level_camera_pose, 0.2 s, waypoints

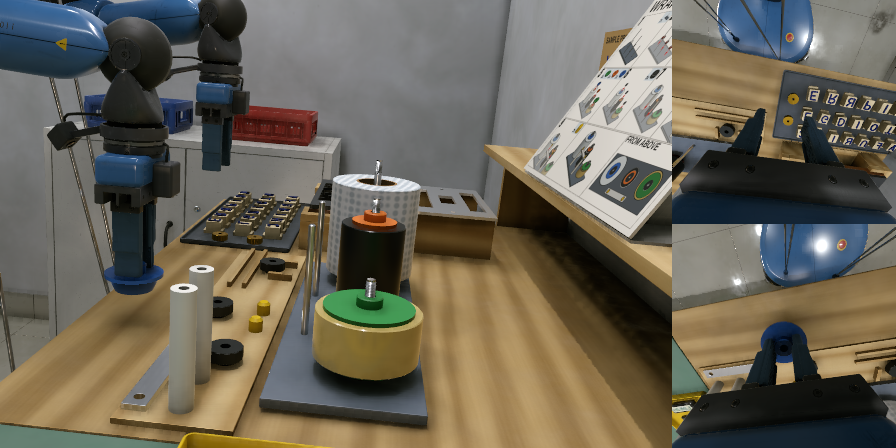R -208 227 681, 0 100 0, 7 0 100, 25. L -180 161 1021, 0 100 0, 7 0 100, 52. Base. Camera 303, 2 24 97, 100 -8 0
R448557420500600500507500600025 L455540505500600500507500600052 B500500500

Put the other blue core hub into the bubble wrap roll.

R450549421500600500507500600000
